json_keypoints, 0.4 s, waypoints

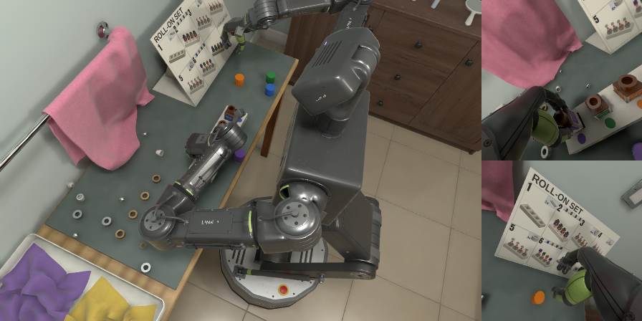R 351 -427 983, 0 1 -100, 91 -42 -1, 33, tips 15 23 124, 23 71 125, 6 71 125, -10 41 66, -21 39 60. L 345 -33 880, 0 0 -100, -99 16 0, 31, tips 16 -19 124, 25 -65 126, 8 -66 125, -10 -42 56, -22 -42 51. Base. Camera 141 491 1836, 7 -49 -87, -97 -25 6
{"right": {"points": [351.6, -427.1, 1102.7, 327.2, -415.3, 982.9, 375.1, -437.7, 982.6], "thumb": [15.1, 22.9, 124.4], "index": [23.4, 70.7, 125.1], "middle": [6.3, 70.8, 125.0], "ring": [-9.7, 40.6, 65.7], "little": [-21.3, 39.2, 59.6]}, "left": {"points": [345.0, -32.9, 1000.3, 320.0, -28.8, 880.3, 370.7, -37.0, 880.4], "thumb": [16.2, -19.2, 124.3], "index": [25.1, -65.3, 125.9], "middle": [7.6, -65.8, 125.3], "ring": [-10.5, -42.4, 56.1], "little": [-21.8, -41.7, 50.8]}, "base": [0.0, 0.0, 0.000]}

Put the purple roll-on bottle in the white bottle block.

{"right": {"points": [351.6, -427.3, 1102.7, 327.1, -415.5, 982.8, 375.1, -437.8, 982.5], "thumb": [15.2, 22.7, 124.4], "index": [23.6, 70.4, 125.0], "middle": [6.3, 71.1, 125.8], "ring": [-9.7, 40.6, 65.5], "little": [-21.1, 38.6, 59.3]}, "left": {"points": [344.7, -33.3, 995.3, 327.0, -30.3, 875.3, 363.0, -36.1, 875.3], "thumb": [20.8, -63.3, 106.2], "index": [20.2, -41.1, 115.8], "middle": [4.9, -45.9, 116.1], "ring": [-10.3, -42.3, 56.3], "little": [-21.3, -41.3, 51.6]}}
